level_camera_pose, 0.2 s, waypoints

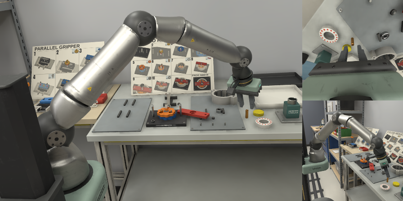R 326 463 982, 23 93 29, -79 0 61, 30. Base. Camera 518, -4 39 92, 100 10 0
R582616495523593529421500561030 B500500500

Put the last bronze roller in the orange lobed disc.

R581619496523593529421500561030
